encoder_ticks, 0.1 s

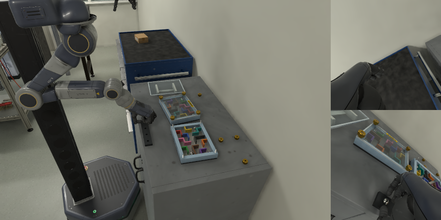R joints 16 -43 7 131 10 -51 -8, 263 -269 7, 0 0 -100, 97 -26 0, 13, tips 18 27 106, 17 67 108, 6 43 74, -10 40 66, -21 39 59. L joints 79 94 -46 113 90 -98 34, 398 312 383, 0 0 -100, -100 0 0, 96, tips 15 12 123, 21 -106 124, 4 -106 125, -13 -107 122, -28 -104 102. Torso joints 689. Base. Camera 17 -979 643, 36 72 -60, 90 -44 0
2228,1555,2131,3539,2161,1464,1953,13,18,27,106,17,67,108,6,43,74,-10,40,66,-21,39,59,2951,3114,1521,3339,3069,930,2434,96,15,12,123,21,-106,124,4,-106,125,-13,-107,122,-28,-104,102,689,0,0,2048

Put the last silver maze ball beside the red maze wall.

2226,1552,2135,3539,2168,1468,1951,13,18,27,106,17,67,107,6,43,74,-10,41,66,-21,39,59,2951,3114,1521,3339,3069,930,2435,96,15,12,123,21,-106,124,4,-106,125,-13,-107,122,-28,-104,102,689,0,0,2048
